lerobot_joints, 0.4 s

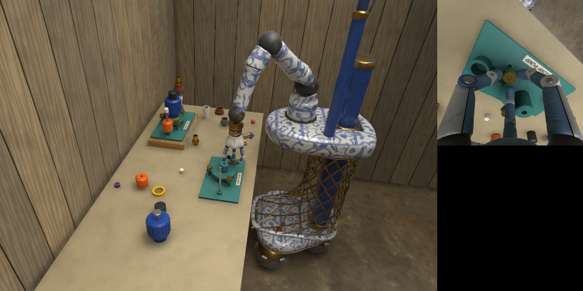R joints -36 41 1 120 -2 19 -54, 370 234 80, 0 0 -100, -5 100 0, 30, tips 0 -23 146, 20 11 147, -20 11 146. Torso joints 594. Base. Camera 293 1491 1042, 10 -81 -57, -99 -14 3
{"j1.pos": -36.1, "j2.pos": 40.8, "j3.pos": 1.0, "j4.pos": 120.0, "j5.pos": -2.0, "j6.pos": 19.3, "j7.pos": -54.3, "grip.pos": 21, "thumb_x.pos": 0.0, "thumb_y.pos": -23.5, "thumb_z.pos": 146.4, "index_x.pos": 20.4, "index_y.pos": 11.4, "index_z.pos": 146.8, "middle_x.pos": -19.9, "middle_y.pos": 11.2, "middle_z.pos": 146.3, "t1.pos": 593.8, "forward.pos": 0.0, "left.pos": 0.0, "turn_left.pos": 0.0}

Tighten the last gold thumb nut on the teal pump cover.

{"j1.pos": -26.2, "j2.pos": 41.6, "j3.pos": 12.6, "j4.pos": 120.1, "j5.pos": -24.4, "j6.pos": 20.8, "j7.pos": -88.3, "grip.pos": 21, "thumb_x.pos": 0.0, "thumb_y.pos": -23.7, "thumb_z.pos": 146.5, "index_x.pos": 20.7, "index_y.pos": 11.5, "index_z.pos": 147.0, "middle_x.pos": -19.5, "middle_y.pos": 10.9, "middle_z.pos": 146.0, "t1.pos": 593.9, "forward.pos": 0.0, "left.pos": 0.0, "turn_left.pos": 0.0}
